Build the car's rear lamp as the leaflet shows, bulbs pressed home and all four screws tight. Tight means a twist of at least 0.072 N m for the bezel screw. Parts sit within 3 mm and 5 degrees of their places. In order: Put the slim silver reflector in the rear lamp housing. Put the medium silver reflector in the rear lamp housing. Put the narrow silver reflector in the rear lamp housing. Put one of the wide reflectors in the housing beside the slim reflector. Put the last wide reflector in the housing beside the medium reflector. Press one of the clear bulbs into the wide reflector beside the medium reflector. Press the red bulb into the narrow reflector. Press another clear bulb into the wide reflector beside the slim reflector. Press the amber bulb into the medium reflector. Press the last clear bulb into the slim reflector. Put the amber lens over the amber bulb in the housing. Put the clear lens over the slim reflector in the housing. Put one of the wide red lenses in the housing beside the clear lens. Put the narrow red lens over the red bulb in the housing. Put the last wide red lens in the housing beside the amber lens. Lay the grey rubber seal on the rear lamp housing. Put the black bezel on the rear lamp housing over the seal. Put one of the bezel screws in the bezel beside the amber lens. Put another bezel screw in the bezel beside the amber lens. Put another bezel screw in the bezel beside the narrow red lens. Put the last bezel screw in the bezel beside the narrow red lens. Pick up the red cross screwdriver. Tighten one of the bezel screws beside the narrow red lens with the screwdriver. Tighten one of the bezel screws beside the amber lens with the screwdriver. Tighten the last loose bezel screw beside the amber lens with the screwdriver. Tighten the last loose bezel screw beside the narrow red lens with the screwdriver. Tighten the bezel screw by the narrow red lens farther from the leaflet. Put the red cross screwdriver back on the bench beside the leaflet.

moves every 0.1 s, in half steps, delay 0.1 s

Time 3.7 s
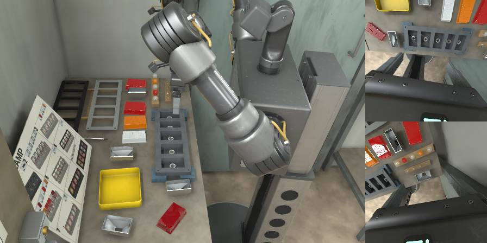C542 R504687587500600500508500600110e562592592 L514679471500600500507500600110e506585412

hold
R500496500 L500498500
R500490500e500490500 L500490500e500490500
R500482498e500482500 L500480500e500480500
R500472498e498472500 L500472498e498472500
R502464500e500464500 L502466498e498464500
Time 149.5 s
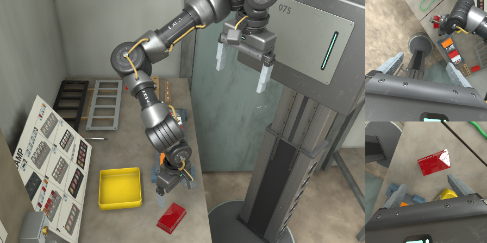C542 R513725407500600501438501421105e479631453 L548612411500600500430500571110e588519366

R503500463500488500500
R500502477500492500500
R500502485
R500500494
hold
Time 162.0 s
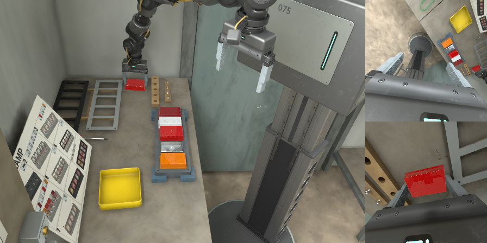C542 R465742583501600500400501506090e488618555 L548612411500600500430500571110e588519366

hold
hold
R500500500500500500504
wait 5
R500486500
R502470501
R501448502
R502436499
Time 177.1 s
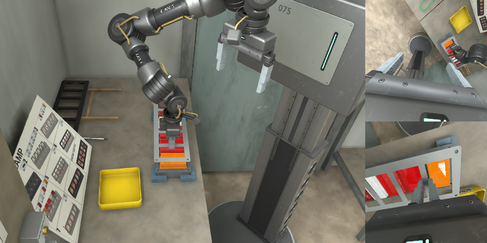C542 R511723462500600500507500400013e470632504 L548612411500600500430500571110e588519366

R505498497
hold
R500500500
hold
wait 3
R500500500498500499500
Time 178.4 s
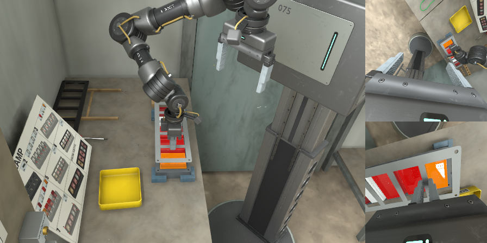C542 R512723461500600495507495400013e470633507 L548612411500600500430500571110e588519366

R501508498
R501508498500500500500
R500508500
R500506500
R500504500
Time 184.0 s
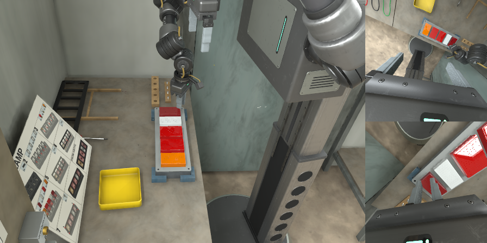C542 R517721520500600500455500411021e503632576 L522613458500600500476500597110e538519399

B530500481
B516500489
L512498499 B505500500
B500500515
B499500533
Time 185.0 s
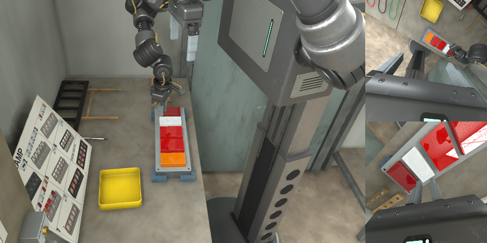C542 R499721503500600500470500405021e478632560 L514613443500600500461500592110e534519388

B499500567
B499500561
B500500550
B500500536
R498502502 B500500521
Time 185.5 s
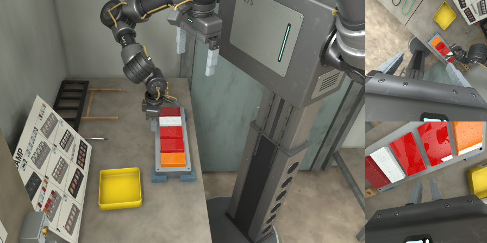C542 R493720481500600500492500400021e459632530 L522613426500600500441500581110e553519377

hold
R501500504 L501498506
hold
hold
hold
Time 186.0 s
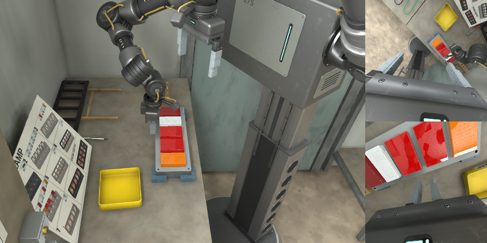C542 R493721480500600500494500400021e456632525 L523612426500600500439500580110e557519376

hold
hold
hold
hold
R491500507500504500500
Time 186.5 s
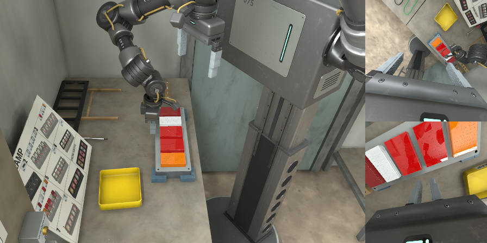C542 R493721480500600500494500400021e456632525 L523612425500600500440500580110e557519376

R479500515500510500504
R464500524500518500500
R452500535500524500500
R440500545500530500500
R431502552500536500500
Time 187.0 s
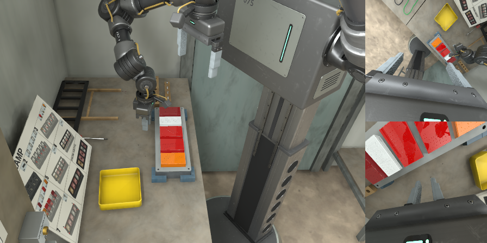C542 R484721486500600500480500402025e457628534 L523612425500600500440500580110e557519376

R427502553500538500500
R425504551498536500500
R425504549498536500500
R425504549500536500505
R425502551500538500500
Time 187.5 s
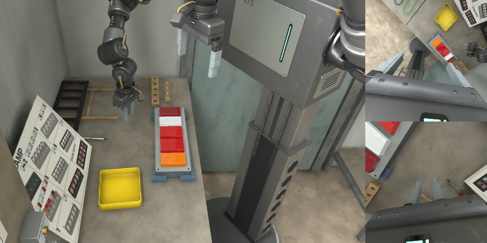C542 R464722500500600500448500415025e460619551 L523612425500600500440500580110e557519376

R425500553500538500503
R424502555500536502500
R425502553500536502500
R423502552500538500500e499484506
R423502550500538500500
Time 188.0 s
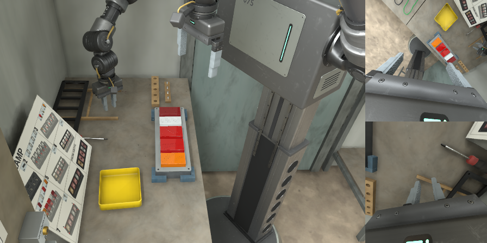C542 R444723514500600499422500438028e463614558 L523612426500600500440500580110e557519376

R421500552502536500500
R423500552502536500503
R425500551500536502500
R429502551500536502504
R436504546500534500500
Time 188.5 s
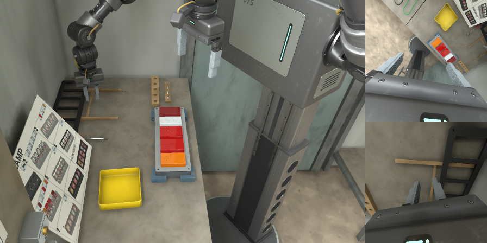C542 R423723529500600499405500468032e461613556 L523612425500600500440500580110e557519376

R445504542502528500500
R456504533502522500500
R466504525502516502500
R475508516500512502504
R482512513500510500500
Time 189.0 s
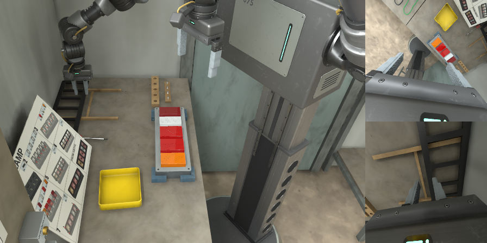C542 R411724538500600500401500489036e459617550 L522612425500600500440500580110e557519376

R490514509500506500497
R495512503
hold
hold
hold
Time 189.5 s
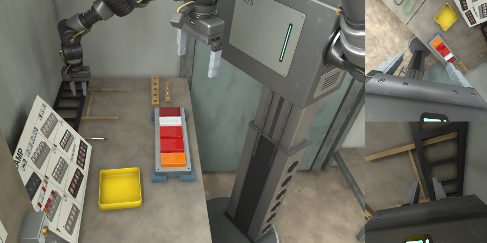C542 R409727540500600499400500493033e458620545 L523612425500600500440500580110e557519376

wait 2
R500512498
R501526496502500500500
R501544496
R500552498
R500546498
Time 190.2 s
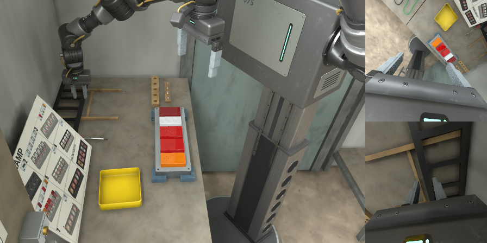C542 R409732539500600500400500493033e458624541 L523612426500600500440500580110e557519376

R500534500
R498520502
R500512502e501512484
hold
hold
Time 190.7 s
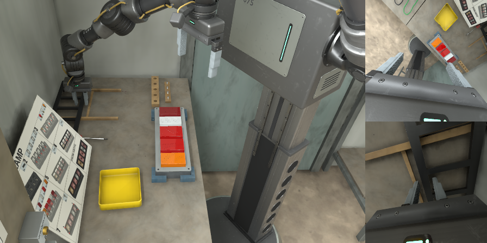C542 R409741539500600500400500493033e458633531 L523612425500600500440500580110e557519376

hold
hold
R500500498500500500477
hold
hold
hold
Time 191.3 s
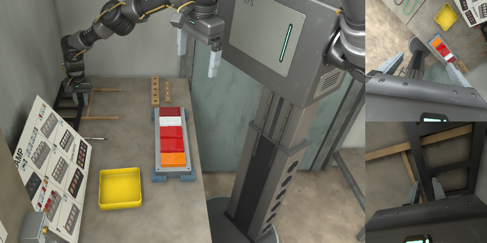C542 R409741539500600500400500493024e458633531 L523612425500600500440500580110e557519376

hold
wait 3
R502486500
R502468500
R498446502
R498430500
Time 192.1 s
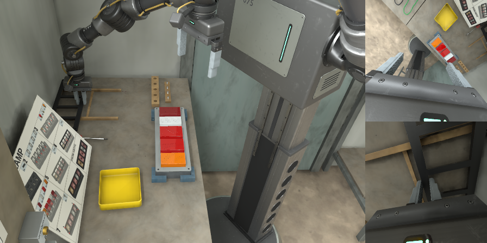C542 R409738539500600501400500493019e458629536 L522612425500600500440500580110e557519376

R502428500
R506436499
R522454500
R539468498
R555484497
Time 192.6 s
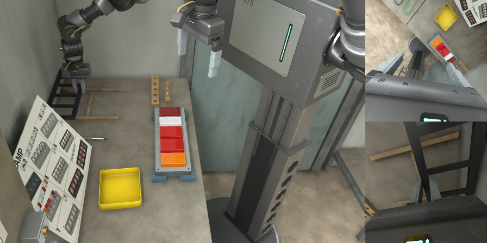C542 R411722539500600501400500493019e459616550 L523612425500600500440500580110e557519376

R567494497
R587498498
R600496496
R606498495
R612502496
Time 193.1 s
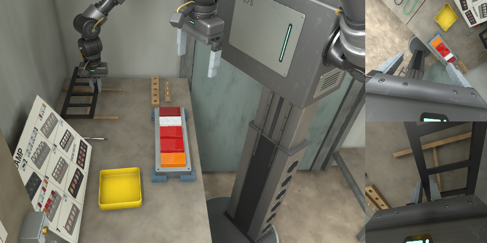C542 R430720538500600501400500493019e467609565 L522612426500600500440500580110e557519376

R610502496
R607502491
R608502481
R608500471
R604498460
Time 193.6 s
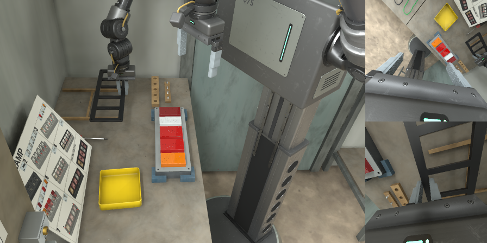C542 R460721536500600501400500493019e473604573 L523612426500600500440500580110e557519376

R599500451
R591502442
R586502433e483550467
R585502427e477560454
R585500425
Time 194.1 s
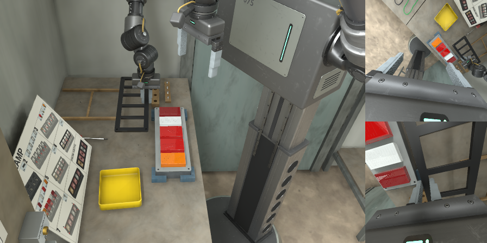C542 R485721522500600500400500494019e472612570 L523612426500600500440500580110e557519376

R585500427
R587500425
R587500427
R585498429e474592336
R576500433500500500500e475570305
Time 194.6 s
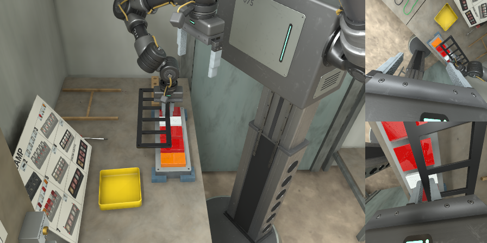C542 R508721502500600500400500494019e466635547 L523612426500600500440500580110e557519376

R562500443e483546295
R543500460502498500500e496522327
R529500474e502508365
R516500486e505500410
R509500495e505496444
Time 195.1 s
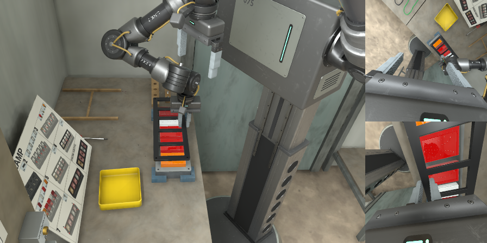C542 R523721488500600499400500494019e463645503 L523613425500600500440500580110e557519376

R504498499
hold
hold
hold
hold
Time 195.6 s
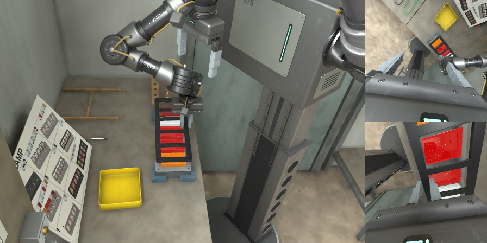C542 R524721487501600500400500493019e463645496 L523612425500600500440500580110e557519376

R500500502500500502500
hold
hold
hold
R498510498
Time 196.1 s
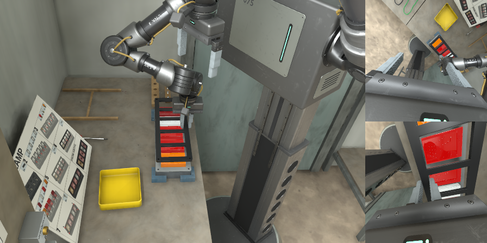C542 R524721488500600500400500493019e463645495 L523612425500600500440500580110e557519376

R498522498502500502500e497504520
R498528498e501504520
R498526498e502506523
R498518500
R498510500500502502500
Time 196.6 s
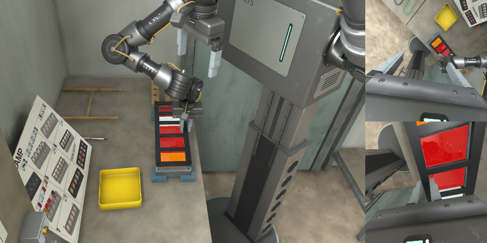C542 R524727487499600501400499493019e464646500 L523612425500600500440500580110e557519376

R500506498
R500506498
R500504500
hold
hold
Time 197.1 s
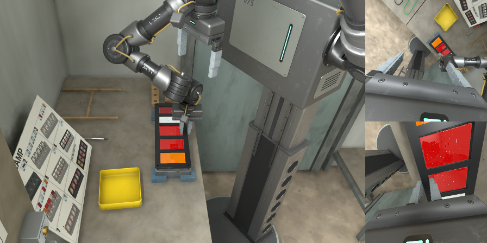C542 R524729487499600501400499494019e464647502 L523612425500600500440500580110e557519376

hold
R500500500500500500515
R500500500500500500507
hold
hold
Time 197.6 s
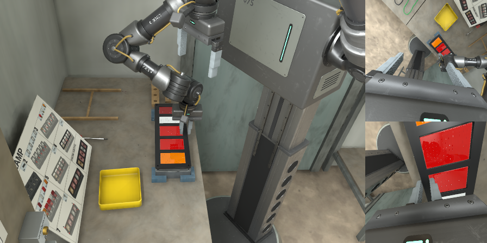C542 R524729487499600501400499494033e464647502 L523612425500600500440500580110e557519376

hold
hold
R500498500
R500488500
R500476500500500498500
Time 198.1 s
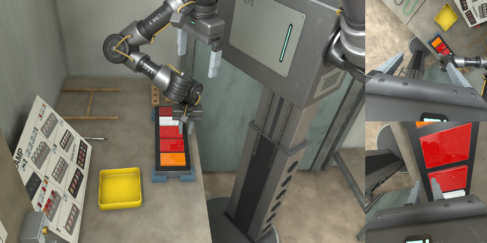C542 R524728487499600501400499494026e464647502 L523612425500600500440500580110e557519376

R500472498e490482460
R500472498e489478445
R500478500500500500500e493482454
R500486502e494492475
R500494502e496498489
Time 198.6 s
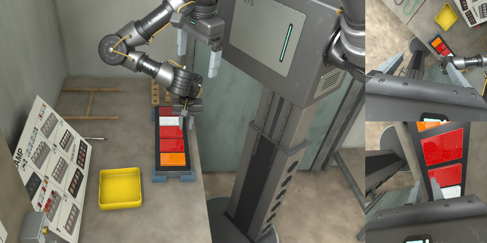C542 R524722487500600500400500494026e462643492 L523612425500600500440500580110e557519376

Re499500494
hold
hold
hold
R491502507
R479504519
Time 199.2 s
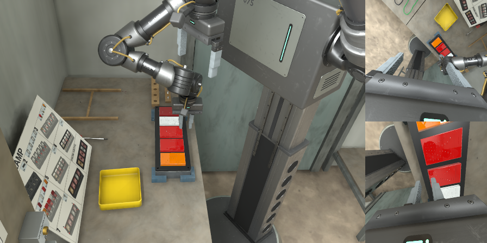C542 R523721487500600500400500494026e462643491 L523612425500600500440500580110e557519376

R465506539
R456508558498500498503
R453508579
R453508600
R463504605498500502495e550418705
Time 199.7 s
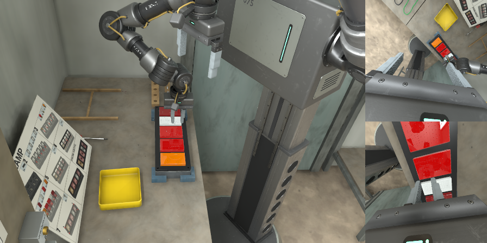C542 R514723499501600501400501494029e459635530 L522613425500600500440500580110e557519376

R469502606498500502494
R477498606
R478498608
R484498611498498502500
R487498615
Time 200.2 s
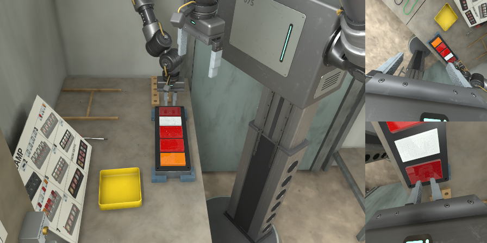C542 R507724528501600500400501494023e473614570 L523612425500600500440500580110e557519376

R493498606
R498500589500500500503
R498504573
R497510554
R500520536500500500496
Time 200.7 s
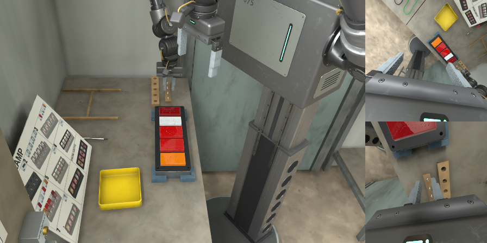C542 R505725554500600500400500493026e480601580 L523612426500600500440500580110e557519376

R501526518
R501522506
R500514502
hold
hold
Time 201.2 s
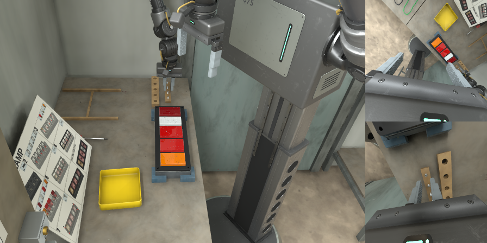C542 R505730559500600500400500493022e480604579 L523612426500600500440500580110e557519376

hold
hold
hold
R500510498
R501522494
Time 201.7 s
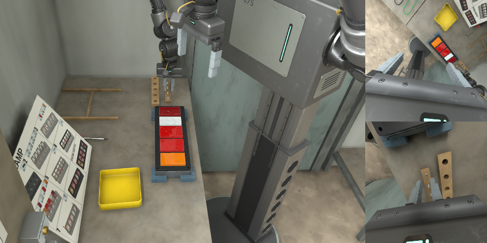C542 R505730559500600500400500493022e480604579 L523612425500600500440500580110e557519376

R501534492
R501540494
R498534498
R498524500e492524485
R500516500e494516489
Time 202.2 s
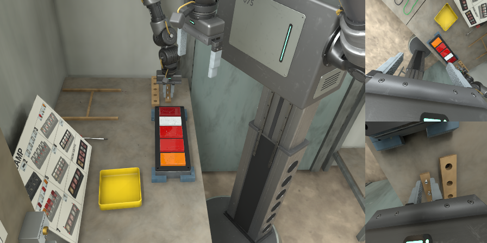C542 R505739558500600500400500493022e479613576 L523612425500600500440500580110e557519376

R500508500
hold
hold
R502500500500500500478
hold
hold
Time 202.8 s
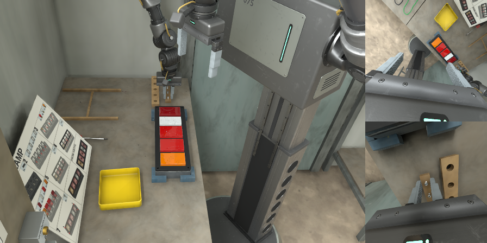C542 R505741558500600500400500493018e478615575 L523612425500600500440500580110e557519376

hold
hold
hold
R500486500
R500470500
R502450500
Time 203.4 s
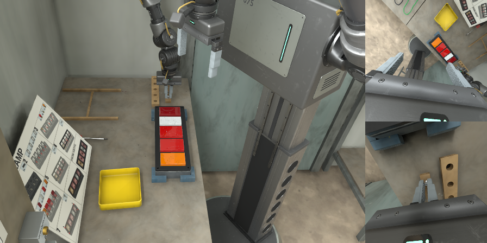C542 R505739558500600500400500493008e478614575 L523612425500600500440500580110e557519376

R504438501
R503436496
R502444488
R502460474500496500500
R505478456500490500500
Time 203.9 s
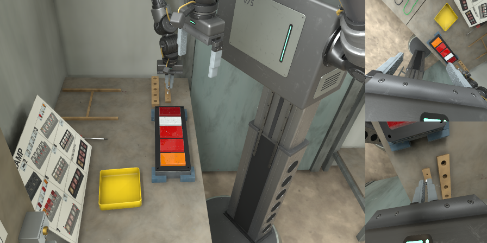C542 R506724556500600500400500493008e480600581 L523612425500600500440500580110e557519376

R512492437500486500500
R515498423500486500500
R517498408500482500500
R521498396500480500500
R524498390500480498500e462574437
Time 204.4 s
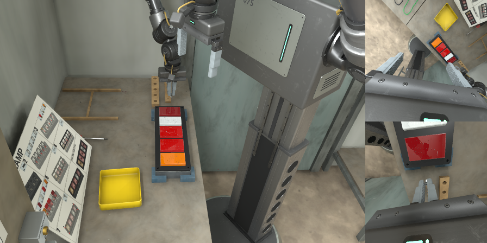C542 R509722537500600500402500479008e478606577 L523612426500600500440500580110e557519376

R527500387500478498500e450584411
R524500388500478500500
R526502389500478500500
R524502392502478500500
R520502392502478500500
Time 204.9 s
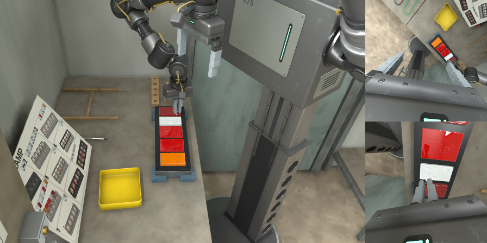C542 R516721506501600498408500460008e465628551 L523612426500600500440500580110e557519376

R515502395504478501500e477536233
R519502394504478501500
R521502394504478503500
R523504394502480502500
R523504396502480500500
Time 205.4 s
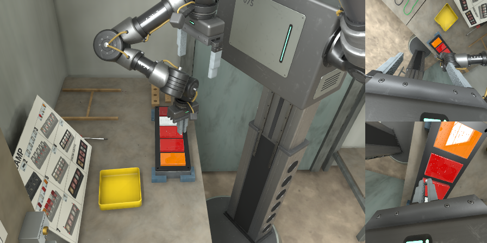C542 R521722477500600500419500441008e459638490 L523612425500600500440500580110e557519376

R523504396500478500500
R522502402500480500500
R518500414500484500500e527486433
R515500432500486500500e521484449
R513502447498490500500e515482456
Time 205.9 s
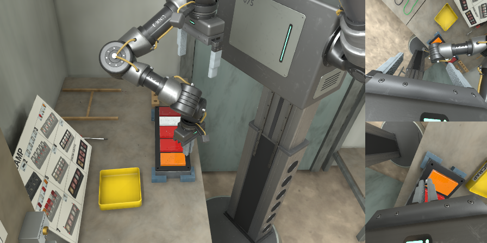C542 R525722452500600500430500428008e468636464 L523612425500600500440500580110e557519376

R508508463498492500500e510490473
R504516476e508502491
R502516486
R501512496
R502506500
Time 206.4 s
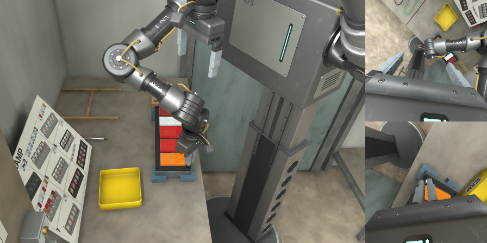C542 R527725444500600500434500425008e471634457 L523612425500600500440500580110e557519376

hold
hold
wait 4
R498502500
R498506498
R498506498
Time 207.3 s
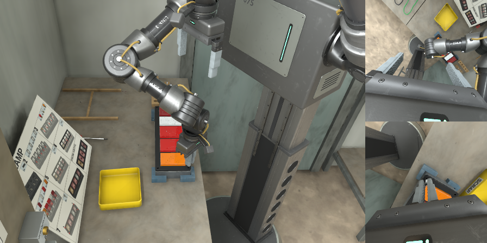C542 R527726444500600500434500425008e471635458 L523612425500600500440500580110e557519376

R500506500
R500506500
R500506500
R500506500
R500508500
